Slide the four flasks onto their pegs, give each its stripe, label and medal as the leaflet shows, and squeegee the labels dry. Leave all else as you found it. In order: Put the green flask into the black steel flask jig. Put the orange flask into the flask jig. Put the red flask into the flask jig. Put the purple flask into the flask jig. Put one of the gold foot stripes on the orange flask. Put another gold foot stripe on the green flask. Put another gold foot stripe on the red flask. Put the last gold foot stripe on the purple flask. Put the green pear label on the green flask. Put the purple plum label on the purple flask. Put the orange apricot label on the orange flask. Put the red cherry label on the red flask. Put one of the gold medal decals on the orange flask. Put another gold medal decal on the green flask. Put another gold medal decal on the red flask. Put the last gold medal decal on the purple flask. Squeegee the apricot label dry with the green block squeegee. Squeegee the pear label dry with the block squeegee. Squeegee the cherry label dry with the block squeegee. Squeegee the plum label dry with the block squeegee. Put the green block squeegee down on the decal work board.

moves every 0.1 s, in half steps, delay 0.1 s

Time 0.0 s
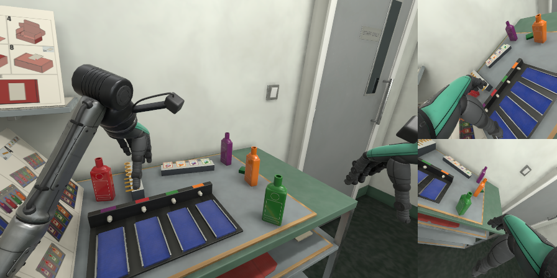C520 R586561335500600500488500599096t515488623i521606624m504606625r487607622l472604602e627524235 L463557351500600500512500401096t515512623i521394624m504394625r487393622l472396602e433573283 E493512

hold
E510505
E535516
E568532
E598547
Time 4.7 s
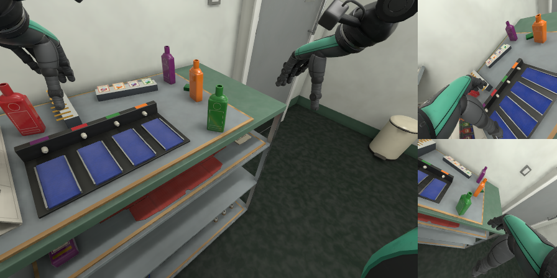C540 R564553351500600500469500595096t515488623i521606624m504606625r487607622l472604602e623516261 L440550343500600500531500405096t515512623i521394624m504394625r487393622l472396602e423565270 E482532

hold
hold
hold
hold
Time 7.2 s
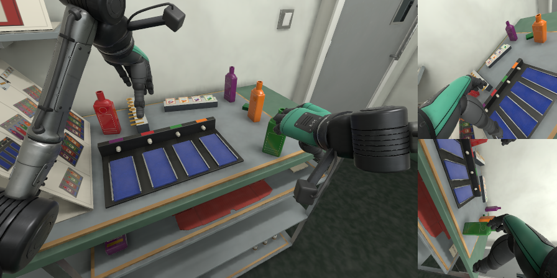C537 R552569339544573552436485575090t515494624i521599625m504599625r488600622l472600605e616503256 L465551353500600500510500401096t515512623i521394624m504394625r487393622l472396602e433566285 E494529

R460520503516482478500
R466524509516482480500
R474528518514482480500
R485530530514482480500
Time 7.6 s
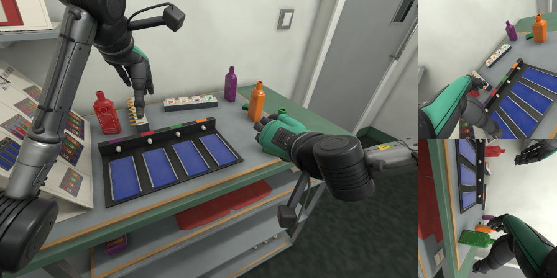C537 R545574341547558566424489564090t515494624i521599625m504599625r488600622l472600605e608500267 L465551353500600500510500401096t515512623i521394624m504394625r487393622l472396602e433566285 E494529

R497534538514482480500e489526536
R507536542512482482500e506540528
R513534542512484484500e506538522
R513530540510488486500e498528518
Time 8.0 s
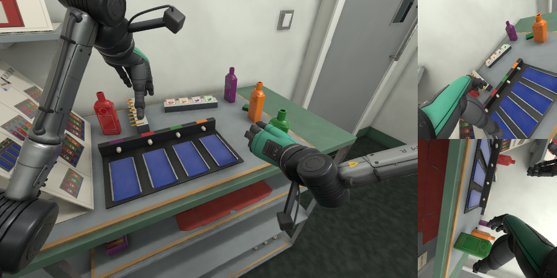C536 R544581350546545577415494553090t515494624i521599625m504599625r488600622l472600605e605505275 L465552353500600500510500401096t515512623i521394624m504394625r487393622l472396602e433567285 E494529

R511528536508490486500e494522516
R509520530508492490500e496516512
R508514522506494494500e498510510
R506508512502496496500
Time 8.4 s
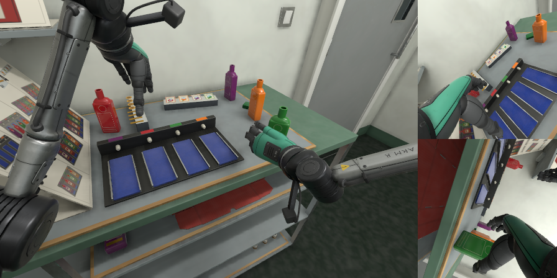C537 R547585357544536583412499547090t515494624i521599625m504599625r488600622l472600605e604509278 L465550352500600500510500401096t515512623i521394624m504394625r487393622l472396602e434566285 E494529

hold
hold
hold
R504502508t500504500i500497500m500497500r500497500l500501500
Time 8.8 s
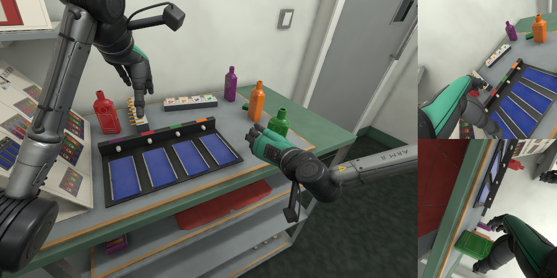C537 R547586358543535583411500546090t515494624i521599625m504599625r488600622l472600605e603510280 L465551353500600500510500401096t515512623i521394624m504394625r487393622l472396602e433566285 E494529

R508504514t500506500i500495500m500495500r500495500l500496502
R510506520t500506500i500495500m500495500r500495500l501494503
R512506524t500502500i500500499m500499500r500496500
R514508526t500507501i500497500m500498500
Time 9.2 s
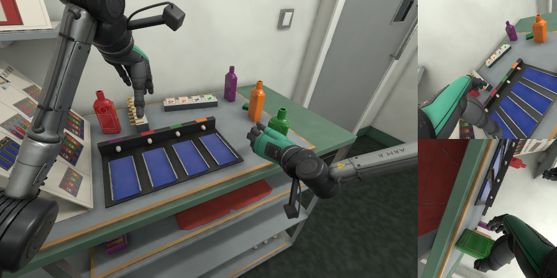C537 R549587362543535583411500546079t515500624i521594625m504594625r488595622l472595607e603511280 L465551353500600500510500401096t515512623i521394624m504394625r487393622l472396602e433566285 E494529

R514508526t500501500i500498500m500498500
R512508522502500500500r500499500
R510506518
R508506514
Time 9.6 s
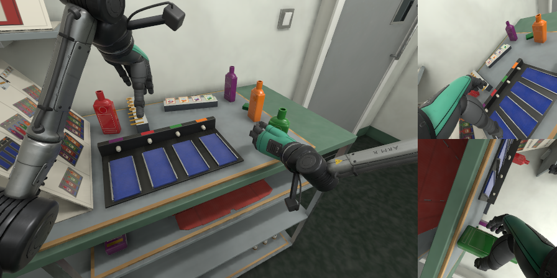C537 R551589367543534584411500546076t515502624i521592625m504593625r488593622l473594607e603513281 L465551353500600500510500401096t515512623i521394624m504394625r487393622l472396602e433566285 E494529

R506502510
R504500506
hold
hold
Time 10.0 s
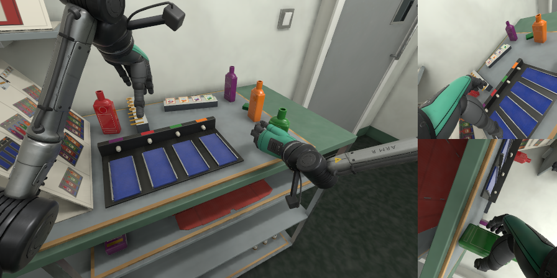C537 R553590369543534584411500546076t515501624i521592625m504593625r488593622l473594607e603514281 L465551353500600500510500401096t515512623i521394624m504394625r487393622l472396602e433566285 E494529

hold
Rt500506500i500495500m500495500r500495500l500496502
hold
Rt500506500i500495500m500495500r500495500
Rt500505500i500495500m500495500r500495500l500494501
Rt500505500i500495500m500495500r500495500
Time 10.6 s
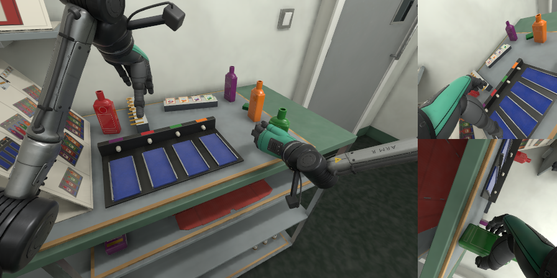C537 R553590369543534584411500546066t515507624i521588625m504588625r488588622l472590609e603514281 L465551353500600500510500401096t515512623i521394624m504394625r487393622l472396602e433566285 E494529

Rt500505500i500495500m500495500r500495500l500495500
Rt500505500i500495500m500495500r500495500l500496500
Rt500499500i500495500m500495500r500495500l500496500
Rt500504500i500498500m500499500r500495500l500495500
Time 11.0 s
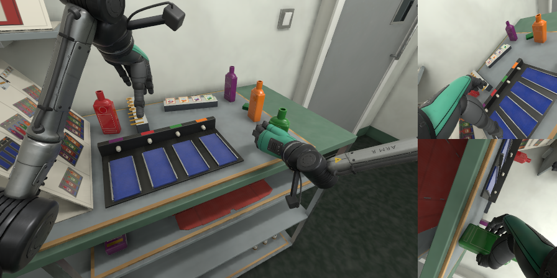C537 R553590369543534584411500546056t515511624i521582625m504582625r488582622l473583609e603514281 L465551353500600500510500401096t515512623i521394624m504394625r487393622l472396602e433566285 E494529

Rt501517498i500493499m500497499r500499500l500497500
Rt501529495i500488499m500495499r500498500
Rt502532493i500486498m500493498r500497500
Rt502532493i500484498m500491498l500498500
Ri500483497r500496499
hold
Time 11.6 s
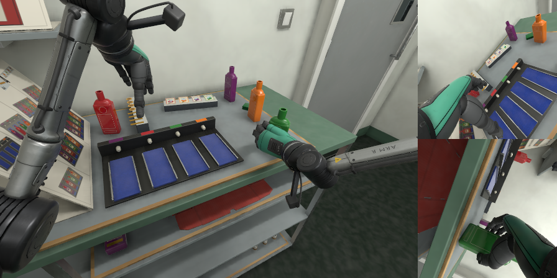C537 R553590369543534584411500546052t515513624i521581625m504581625r488581622l472580609e603514281 L465551353500600500510500401096t515512623i521394624m504394625r487393622l472396602e433566285 E494529

hold
hold
L502494500
L510486502502504502500e496486504
L520474504506508504500e492474508
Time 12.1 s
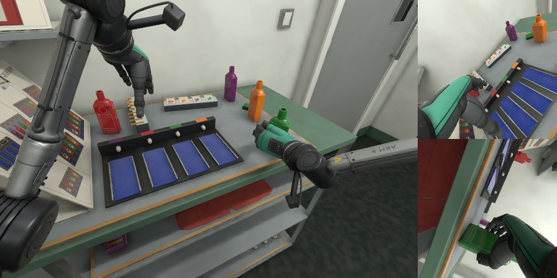C537 R553590369543534584411500546052t515513624i521580625m504581625r487581621l472580609e603514281 L465550353500600500510500401096t515512623i521394624m504394625r487393622l472396602e434566285 E494529

L528460504508510504500e490460512
L536450505508512506500e490448514
L540442505510514508500e488434514
L540438501510514508500e484424512
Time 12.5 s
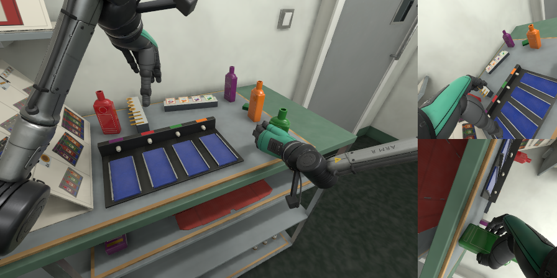C537 R553590369543534584411500546052t515513624i521580625m504581625r487581621l472580609e603514282 L471543354496600505503505400096t515512623i521394624m504394625r487393622l472396602e432557288 E494529

L538434499510514508500e482414508
L534432499508512508500e482406502
L526430496506508508500e480400494
L516432494506504506500e480398486
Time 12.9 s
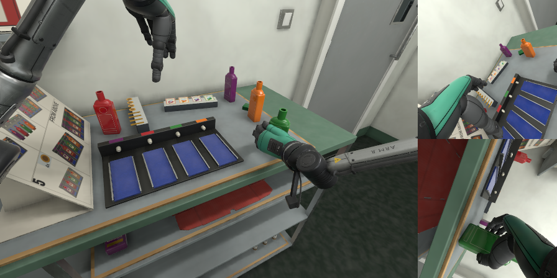C537 R553590369543534584411500546052t515513624i521580625m504581625r487581621l472580609e603514282 L479529355490599512492511401096t515512623i521394624m504394625r487393622l472396602e428539289 E494529

L504430494506500502500e476400476
Re502504500 L492428492506496500500e479402468
L482428492504492498500e481410462
L476426490504490494500e483414456
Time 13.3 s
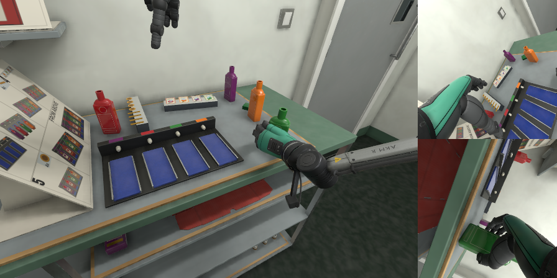C537 R553590369543534584411500546052t515513624i521580625m504581625r487581621l472580609e604514281 L481514353486598516492515401096t515512623i521394624m504394625r487393622l472396602e424517285 E494529

Re498498500 L472430490504488490500e483424454
L468432487506488488500e485434454
L468432487506488488500e487442454
L470444487504490488500e489456462
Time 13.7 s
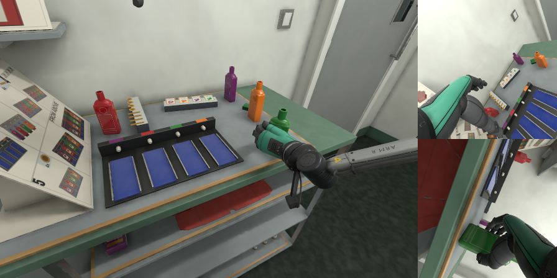C537 R553590369543534584411500546052t516513624i521580625m504581625r487581621l472580609e603514282 L475498351491598518501518402096t515512623i521394624m504394625r487393622l472396602e421500275 E494529

L476452488504492490500e491466466
L482466490504494492500e494476474
L488478494504496494500e496488484
R500500500 L494488498502498498500e498494494
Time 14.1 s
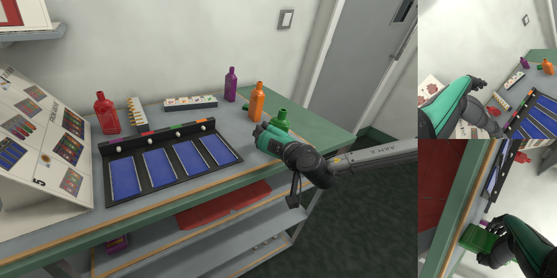C537 R553590369543534584411500546052t516513624i521580625m504581625r487581621l472580609e603514282 L470488349497598521509521403096t515512623i521394624m504394625r487393622l472396602e419492268 E494529

hold
L502500500
hold
hold
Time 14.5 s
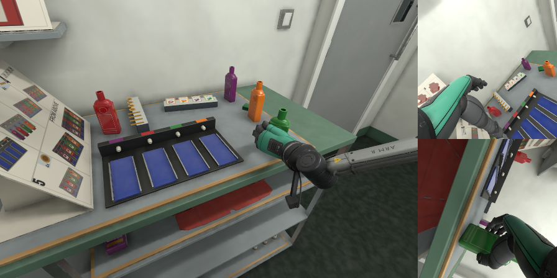C537 R553590369543534584411500546052t515513624i521580625m504581625r487581621l472580609e603514282 L469487349498598521510521403096t515512623i521394624m504394625r487393622l472396602e418491267 E494529

R500490500
R500476500
R502458500t500532493i499483498r501496500l500498500
R502446498
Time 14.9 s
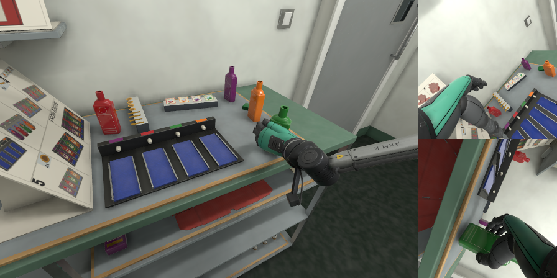C537 R553587369543534584411500546052t517513624i521580625m504581625r487580621l473580609e604513280 L469487349498598521510521403096t515512623i521394624m504394625r487393622l472396602e418491267 E494529

R504438490e511464468
R508438482e515462460
R512438472e521468452
R517444464t498531493m501491499l501497500e525474444
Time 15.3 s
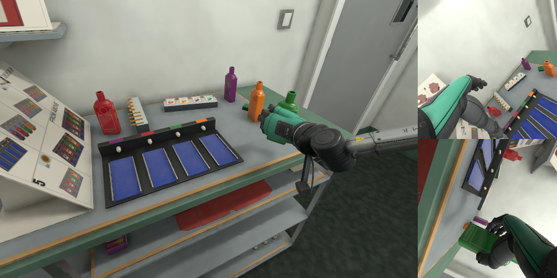C537 R554574367543534584411500546052t517513624i521581625m504581625r488580622l472579609e607506274 L469487349498598521510521403096t515512623i521394624m504394625r487393622l472396602e419491267 E494529

R519448464e523476444
R517454468e519478448
R512458472e513478454
R510466474e509482462
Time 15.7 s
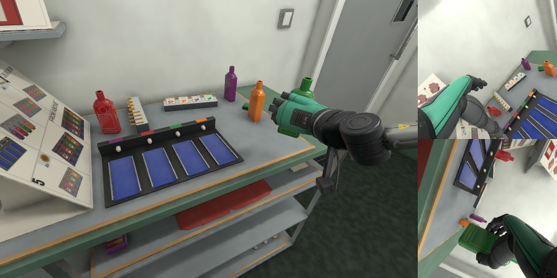C537 R557563359543534584411499546052t516513624i521580625m504580625r488580622l473579609e612500262 L469487349498598521510521403096t515512623i521394624m504394625r487393622l472396602e419491267 E494529

R508470480e507484468
R506476484e502486474
R504486488
hold
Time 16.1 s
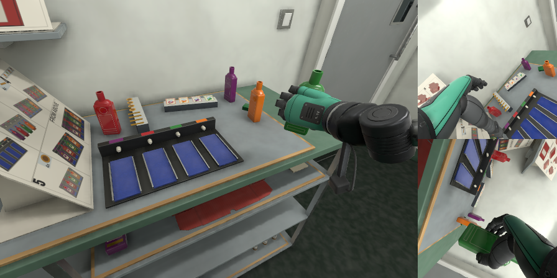C537 R559558355543534584411500546052t516513624i521580625m504580625r488580622l473579609e613497254 L469487349498598521510521403096t515512623i521394624m504394625r487393622l472396602e418491267 E494529

hold
hold
R494500494494498502500
R488500486488496502500t497531492
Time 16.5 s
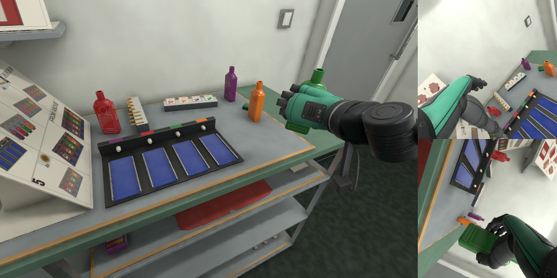C537 R559558355543535583411500546052t516513624i521580625m504580625r488580622l473579609e613497253 L469487349498598521510521403096t515512623i521394624m504394625r487393622l472396602e419491267 E494529

R482500480482494502500
R478502478478494504500
R476504478474494506500e470462485
R474508476472492506500e468462487
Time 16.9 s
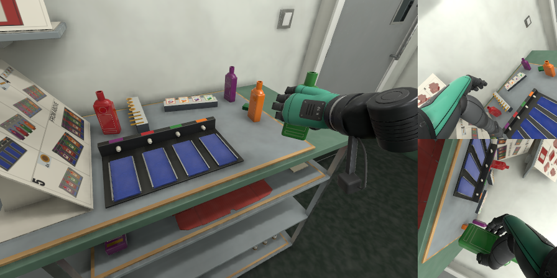C537 R555559351538547579409504542052t515513624i521580625m504580625r488580622l473579609e609491251 L469487349498598521510521403096t515512623i521394624m504394625r487393622l472396602e419491267 E494529

R472508474470490505500e460458487
R474506474472492504500e450454489
R478504480476494504500e452462491
R484504484482494504500e462472493
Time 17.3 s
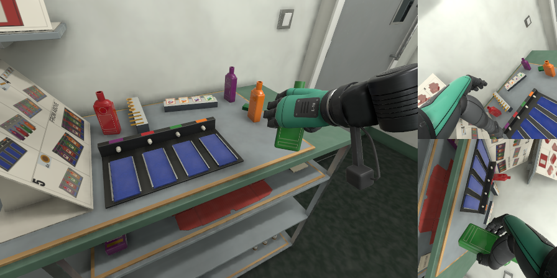C537 R549562345532564569407509535052t515513624i521580625m504580625r488580622l473579609e600482248 L469487349498598521510521403096t515512623i521394624m504394625r487393622l472396602e418492267 E494529

R488504486484496504500e480486498
R488502488484496504500e496496500
R486502486484496504500e506506504
R484502486484496504500e522518506
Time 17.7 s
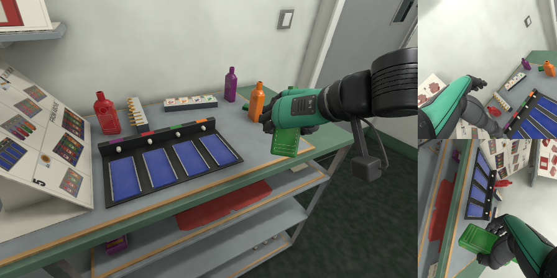C537 R546563342527574562405510530052t515513624i521580625m504580625r488580622l473579609e596478248 L469487349498598521510521403096t515512623i521394624m504394625r487393622l472396602e418491267 E494529

R484504484484494504500e546538515
R482506482480492504500e560554523
R480506478474492504500e552556529
R476510476470492503500e535550531
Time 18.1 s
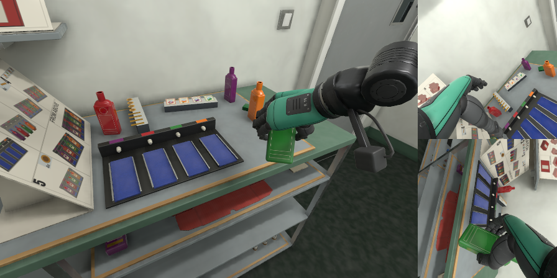C536 R542565338523582552404512524052t515513624i521580625m504580625r488580622l473579609e604486251 L469487349498598521510522403096t515512623i521394624m504394625r487393622l472396602e418492267 E494529

R474510476470492505500t499532493l499497500e519540530
R472508476472492506500e511530530
R472506476472490506500e503524532
R474508474470490505500e497520532
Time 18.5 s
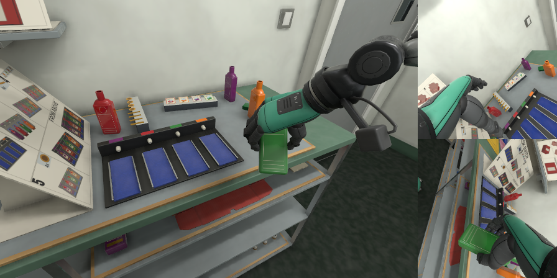C537 R536567332517593534402512515052t515513624i520580625m504580625r488580622l472579609e609494257 L469487349498598521510521403096t515512623i521394624m504394625r487393622l472396602e419492267 E494529

R474512474470492505500e493518532
R474510476470492505500e491514534
R474508478470492505500e487512534
R472508478472492506500e487518536
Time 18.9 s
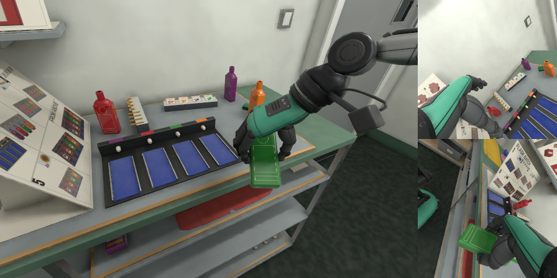C537 R530570326511599513401511506052t515513624i520580625m504580625r488580622l472579609e608498264 L469487349498598521510522403096t515512623i521394624m504394625r487393622l472396602e419492267 E494529

R472512476470492505500i500484497m500492498l500496500e491528538
R472510476470492505500e491532538
R474510476472492506500e491534538
R476510476474492506500e491534534
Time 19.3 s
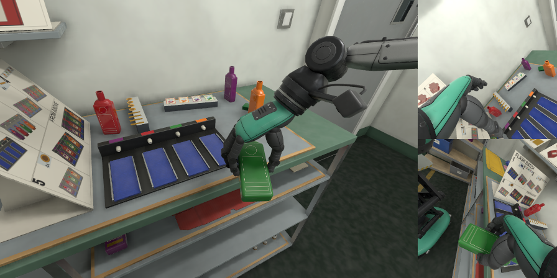C537 R524572320507599491400507497052t515513624i520580625m504580625r488580622l472579609e605503273 L469487349498598521510521403096t515512623i521394624m504394625r487393622l472396602e419491267 E494529

R478508478476492506500e491532530
R480510480478494504500e490532528
R482506486480496504500e490526524
R486506488484496504500
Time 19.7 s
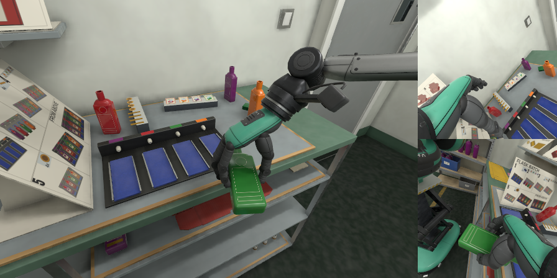C537 R519574315505596474400502491052t515513624i520580625m504580625r488580622l472578609e604510279 L469487349498598521510521403096t515512623i521394624m504394625r487393622l472396602e419491267 E494529

R490504490488496502500
R494502492492498502500
R496500496
hold
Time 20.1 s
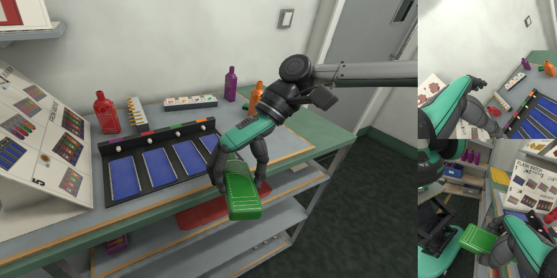C537 R517575313503594466401500489052t515513624i520580625m504580625r488580622l472578609e602513283 L469487349498598521510521403096t515512623i521394624m504394625r487393622l472396602e419491267 E494529

hold
hold
B504498504
B510496511
B516493518
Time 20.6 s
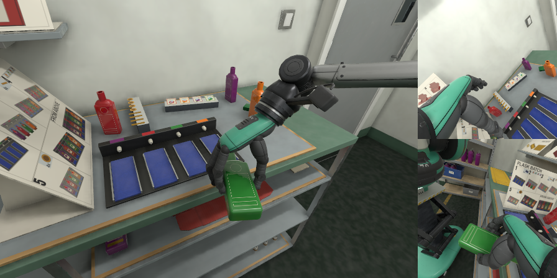C536 R517575313503594466401500489052t515513624i520580625m504580625r488580622l472578609e602513282 L469487349498598522510522403096t515512623i521394624m504394625r487393622l472396602e419492268 E494529

B521491523
B527488529
Rr499496500l501496501 B531487534
B534486538
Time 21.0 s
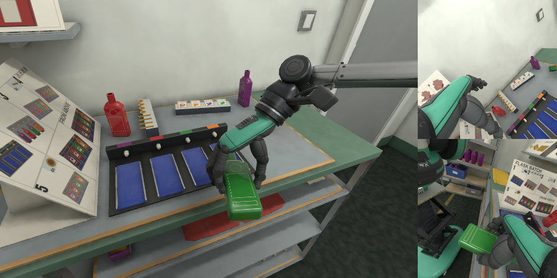C537 R517575313503594466401500489052t515513624i520580625m504580625r488580622l472578609e602513280 L469487349498598521510522403096t515512623i521394624m504394625r487393622l472396602e419491267 E494529

B537485540
Rl501499500 B538484541
B537485540
B535486539
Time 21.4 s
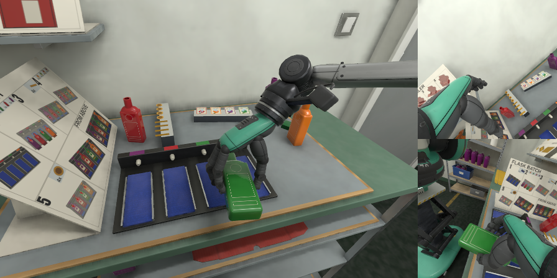C537 R517575313503594466401500489052t515513624i520580625m504580625r487580622l472579609e602513279 L469487349498598521510521403096t515512623i521394624m504394625r487393622l472396602e419491266 E494529

B533486536
B529487532
B525490527
B519492521
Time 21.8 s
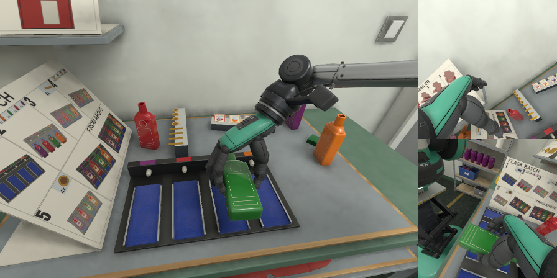C537 R517575313503594466401499489052t514513624i520580625m504580625r487580622l473579609e602513280 L469487349498598521510521403096t515512623i521394624m504394625r487393622l472396602e419491266 E494529

B513494514
B506497507
hold
hold
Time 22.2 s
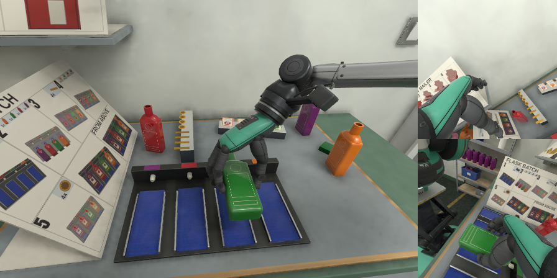C537 R517575313503594466401499489052t514513624i520580625m504580625r487580622l473579609e602513282 L469487349498598521510521403096t515512623i521394624m504394625r487393622l472396602e418491266 E494529

hold
hold
hold
Rt501532493r501496499l500498500
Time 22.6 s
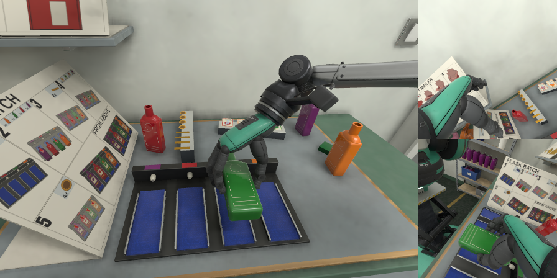C537 R517575313503594466401500489052t514513624i520580625m504580625r487580622l473579609e602513283 L469487349498598521510521403096t515512623i521394624m504394625r487393622l472396602e419491267 E494529

hold
hold
hold
R500510500
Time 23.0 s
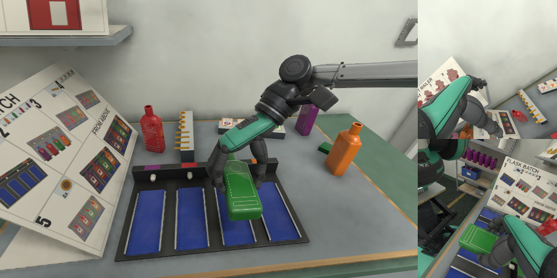C537 R517575313503594466401500489052t515513624i520580625m504580625r488580622l472579609e602513283 L469487349498598521510521403096t515512623i521394624m504394625r487393622l472396602e419491267 E494529

R498524500
R498534498
R498540500
R498544500500498500500
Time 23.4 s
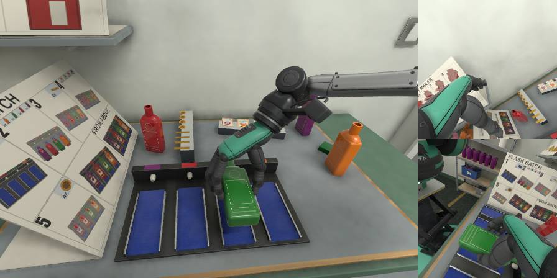C537 R517581313503594466401500489052t515513624i520580625m504580625r488580622l472579609e601514284 L469487349498598521510521403096t515512623i521394624m504394625r487393622l472396602e419491267 E494529

R500544502
R502538502
R500530502
R500524500
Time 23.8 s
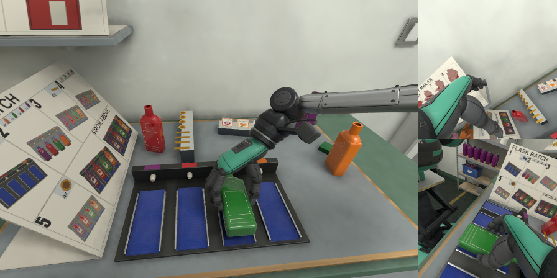C537 R517590313504594466401500488052t515513624i520580625m504580625r488580622l472579609e600518286 L469487349498598521510521403096t515512623i521394624m504394625r487393622l472396602e419491267 E494529

R500520498
R500510500
hold
hold
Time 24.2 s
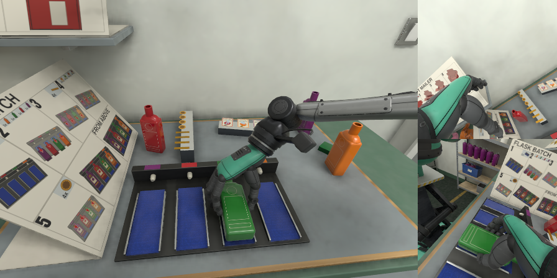C537 R517594313504594466401500488052t515513624i520580625m504580625r488580622l472579609e600520287 L469487349498598521510521403096t515512623i521394624m504394625r487393622l472396602e419491267 E494529

R500498498
hold
hold
R500500500
R500502500t502532493
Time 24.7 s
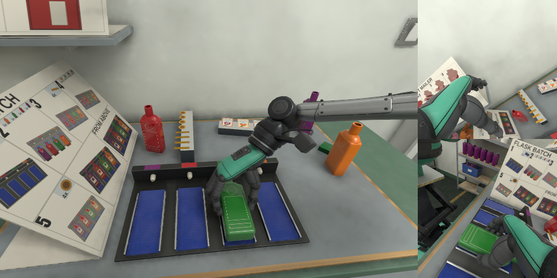C537 R517594313504594466401500488052t515513624i520580625m504580625r488580622l472579609e600520287 L469487349498598521510521403096t515512623i521394624m504394625r487393622l472396602e419491267 E494529

R500504500
hold
R500500500
R500500500
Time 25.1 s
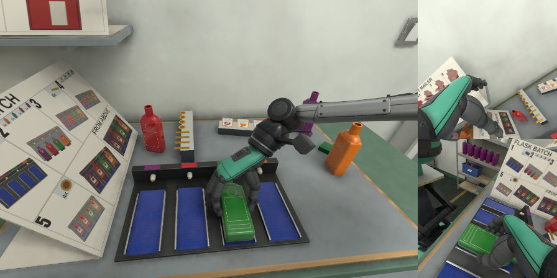C537 R517595313504594466401500488052t515513624i520580625m504580625r488580621l472579609e600520287 L469487349498598521510521403096t515512623i521394624m504394625r487393622l472396602e419491267 E494529

R500502502
R500502502500498500500
hold
R498500498
